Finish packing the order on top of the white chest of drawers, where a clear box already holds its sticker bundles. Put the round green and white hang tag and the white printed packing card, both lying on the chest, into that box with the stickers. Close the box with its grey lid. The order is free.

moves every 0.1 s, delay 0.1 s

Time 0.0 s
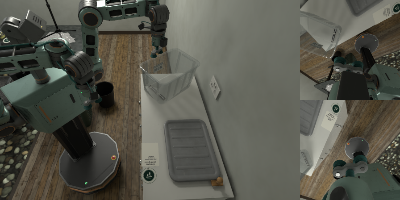C549 R448631362500600505438504422040e368581352 L507627434499600499433499426040e440578438

hold
R497501495 L500504496
R493504487 L499511489500499500500
R489507477 L498517481500498500500
R484508468 L498522475500497500500
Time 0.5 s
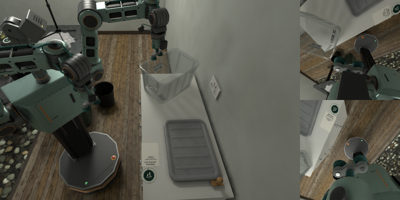C549 R445632357500600505438504422040e365580348 L507632429499600499434498425040e439579431

R481510462 L498528470500496500500
R479512459 L497533466500494500500
R477513457 L498535465500493500500
R477513455 L499536464500492499500
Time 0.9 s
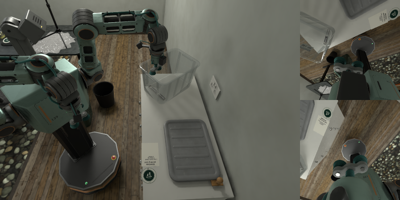C549 R437637342500600506438504422040e359579340 L506644417499600499440498420040e438582419

R477513455 L499537464500492499500e497511473
R477513455 L498536463500493500500e498510479
R477513456 L497536463500493500500
R479513458 L497536464499492500500e501509483
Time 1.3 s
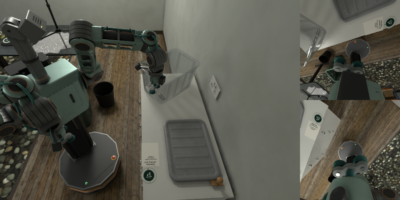C549 R426643321500600506438505422040e350579331 L505661400499600500449499414040e437587407

R482511462 L498535464499492500500e503507489
R485508469 L498535464500492499500e506506492
R488506477 L498536464500492499500e508508491
R491504483 L498536463499492500500e511509491
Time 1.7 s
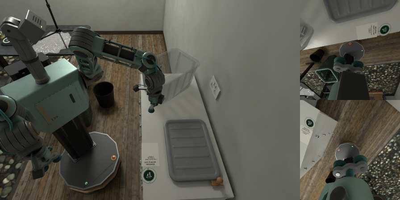C549 R418648305500600506438505422040e344580325 L504679381499600500462499407040e440592399

R495502489 L498535462499493500500e515509493
R498501496 L499534462499493499500e516510494
L499533462499492499500e518512493
L498533462499492500500e517517488
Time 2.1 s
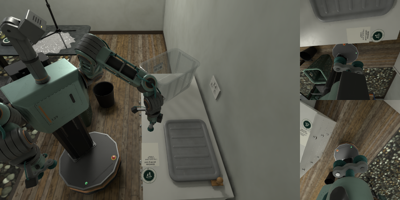C549 R416648302500600505438504422040e343581325 L503694363499600499473499404040e448597396

L497533461500492500500e515522482
L498534460500492499500
L498535460499493499500
L498535461499494500500
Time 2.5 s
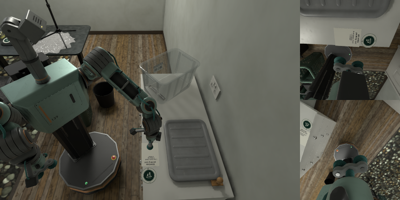C549 R416648302500600505438504422040e343581325 L502708348499600500483499401040e453605389

L498536463499495500500
L498538466499496499500
L498540471
L499541475
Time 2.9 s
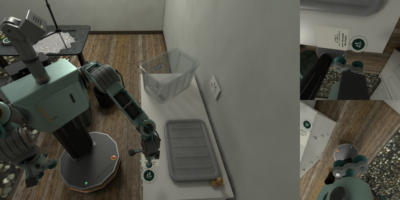C549 R416648302500600505438504422040e343581325 L501727331499600499490499400040e460623379

L500538482
L500534489
L500526495
L500519499
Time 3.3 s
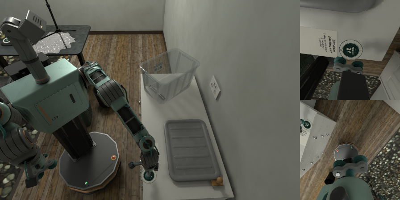C549 R416648302500600505438504422040e343581325 L501742325499600499490499400040e463635374

L500511500
hold
hold
L501501500
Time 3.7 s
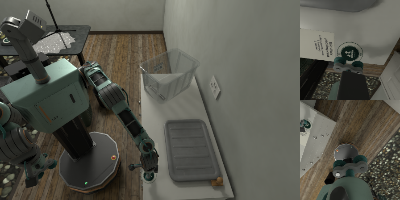C549 R416648302500600505438504422040e343581325 L501745325500600499490499400040e463637374

L501508500
L501516500500500500460
L501520500
L501521500
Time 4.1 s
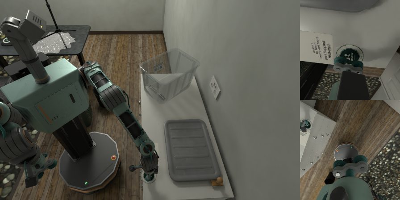C549 R416648302500600505438504422040e343581325 L501751325500600499490499400040e465642373

L500516500
L500511500
L500507502
L500508502
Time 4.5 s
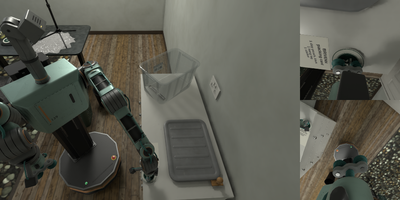C549 R416648302500600505438504422040e343580325 L501754324500600499490499400000e465645372

hold
hold
L500510502
L500511502
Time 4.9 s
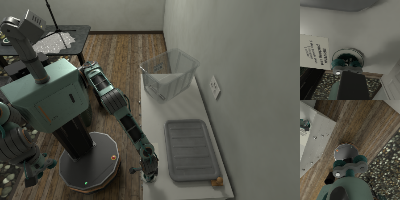C549 R416648302500600505438504422040e343581325 L501754324500600499490499400000e465646372

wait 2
L500512502
L500513502
hold
L500513503
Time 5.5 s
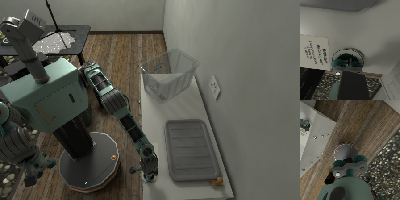C549 R416648303500600505438504422040e343581325 L501754324501600499490499400000e465646372

hold
hold
L500505502500500501530
L499498501
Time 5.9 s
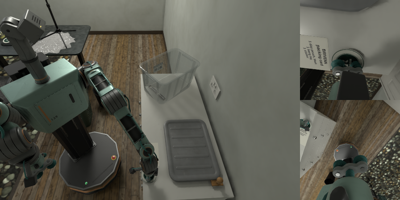C549 R416648302500600505438504422040e343581325 L501754324500600499490499400000e465646372

L499493500
L499488500
L499485500
L500484500
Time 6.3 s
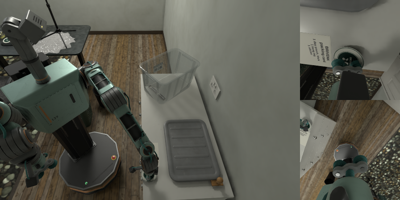C549 R416648302500600505438504422040e343581325 L501749324500600499490499400040e465642373

L501488501
R501500500 L501492502
L501496502
hold
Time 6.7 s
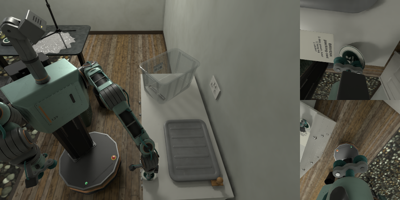C549 R416648302500600505438504422040e343581325 L501746325500600499490499400040e464639374

hold
hold
L500497498
L500495497
L500493497
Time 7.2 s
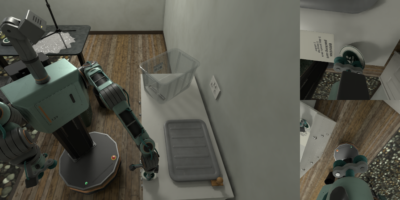C549 R416648302500600505438504422040e343581325 L501745324500600499490499400040e464638374

L499492496
L499492496
L500492496
L500493496
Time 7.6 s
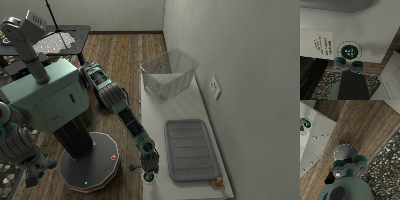C549 R416648302500600505438504422040e344581325 L501741323500600499490499401040e464636374

L500494497
L500496498
hold
hold
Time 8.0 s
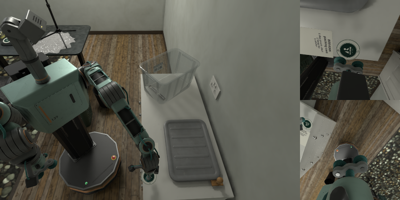C549 R416648302500600505438504422040e344581325 L501739321500600499490499401040e463636374

hold
L500507501
L500514503
L501519503
L501522503
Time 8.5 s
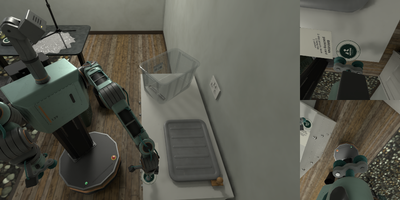C549 R416648302500600505438504422040e343581325 L501743322500600499490499400040e464639374

L500521503
L500518502
L500514501e499512496
L500511501500500500460
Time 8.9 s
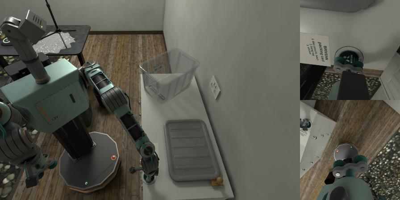C549 R416648302500600505438504422040e343581325 L501752323499600499490499400040e465645372

L499508500
L500505500
L500503500
L500503500
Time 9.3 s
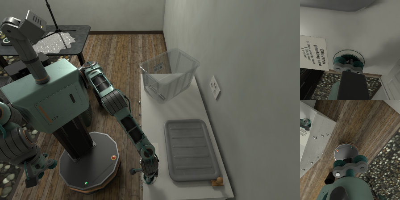C549 R416648302500600505438504422040e343581325 L501755323499600499490499400000e465647372

hold
hold
hold
L500493500
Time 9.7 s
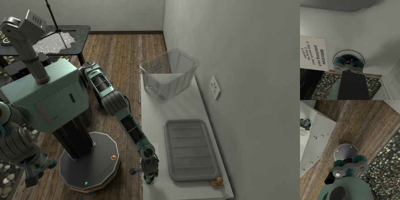C549 R416648302500600505438504422040e343581325 L501755323500600499490499400000e465647372

L499482500
L499470500
L499462502
L501455506
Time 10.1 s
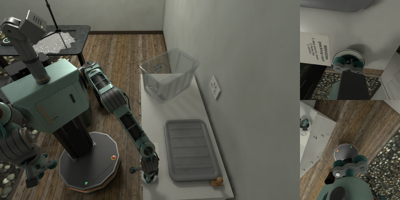C549 R417648302500600505438504422040e344581325 L501746323500600499490499401000e463638373

L503451512
L505454521500499500500
L507457530500497500500
L510463538501495501500
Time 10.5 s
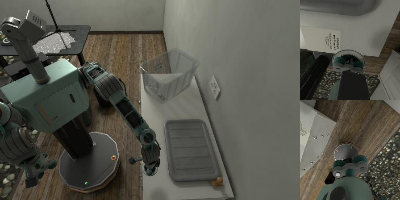C549 R416648302500600505438504422040e344581325 L502728328500600498491498400000e461625378

L511470543501494501500
L512475546500494501500
L513477547500493500500e497475521
L512479547501492500500e496479519
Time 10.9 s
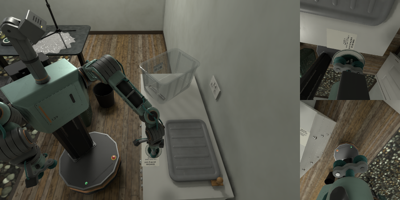C549 R416648302500600505438504422040e344581325 L508712348500600498500498400000e459608391

L511479548501492500500
L511479548501492500500
L511478548500492500500
L511478548500492501500
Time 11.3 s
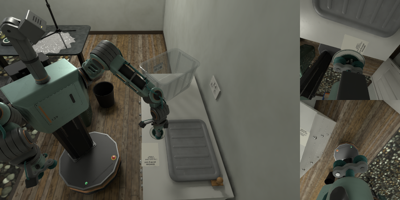C549 R416648302500600505438504422040e343581325 L513704366500600498511498401000e458601398

L511479548501492501500
L512480548501492500500
L512481548500492500500
L511483549500492500500
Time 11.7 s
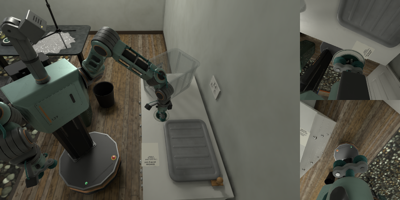C549 R417648302500600505438504422040e343581325 L519695387500600498523498403000e458593410

L512485550501493500500
L513488550501493500500e504495517
L512490549500492500500
L512493550500492500500
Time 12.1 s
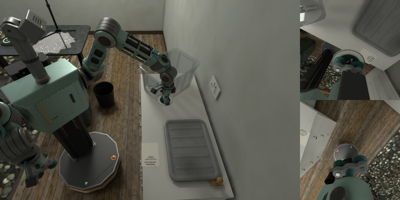C549 R416648302500600505438504422040e343581325 L525688409500600498534498406000e460590420

L512496551501492500500
L512498552501492500500
L512499552500492499500
L512499552500492499500
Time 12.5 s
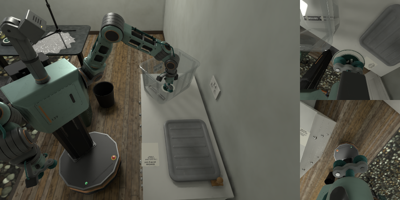C549 R416648302500600505438504422040e343581325 L532686434500600498547498412000e465589433

L512500552501493500500
L512500551501493500500
L512500551500492500500
L513499552500493499500
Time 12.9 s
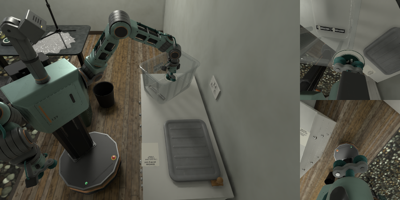C549 R416648302500600505438504422040e343581325 L538686456500600498557499418000e471592445

L513500553501494499500
L512500551501496500500
L512500550500497500500
L513501550
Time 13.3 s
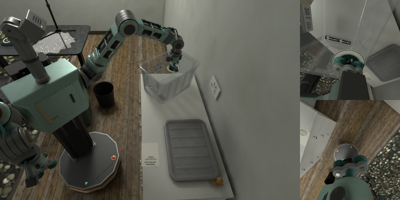C549 R416648302500600505438504422040e343581325 L544685479500600499563499422000e477597458

L513502550
L511503545
L509505538
L506507528
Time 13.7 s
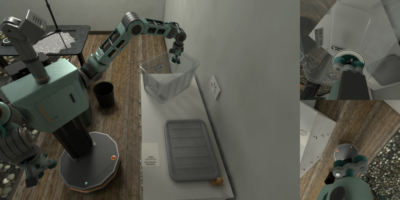C549 R417648302500600505438504422040e343581325 L549686498500600498564498423000e481604469

L504508519
L502505510
hold
L500500499
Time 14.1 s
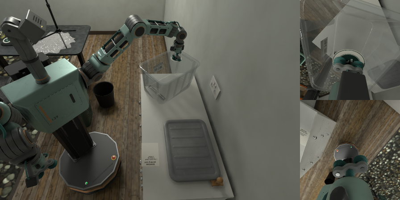C549 R417648302500600505438504422040e343581325 L551689507501600498564498423000e484610475

hold
hold
hold
L500511500
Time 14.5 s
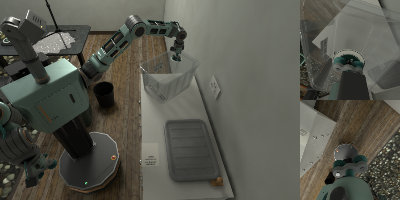C549 R416648302500600505438504422040e343581325 L551689507501600499564499423000e484609475

L500523500
L501532500
L501538500
L500545500
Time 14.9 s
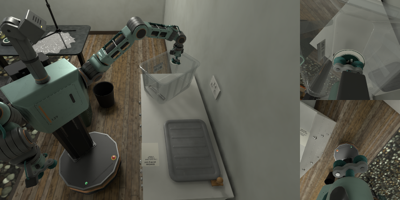C549 R416648302500600505438504422040e343581325 L552700507500600498564499423000e488615475

L499549500
L499551500e516527500
L500552499e516529501
L501551499
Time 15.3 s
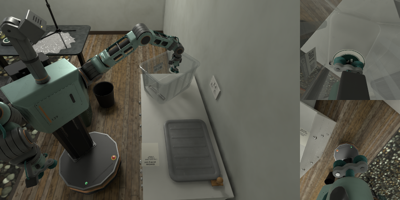C549 R416648302500600505438504422040e343581325 L551719507500600499564499423000e493623476

L501549500
L500545500
L499540500
L499532500
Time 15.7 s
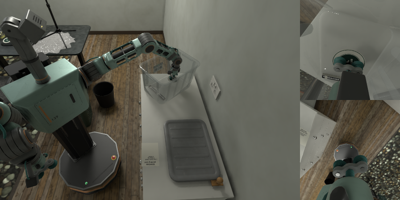C549 R417648302500600505438504422040e343580325 L552743507500600499564499423000e499640478

L499526500
L500518500
L500512501
L499506500
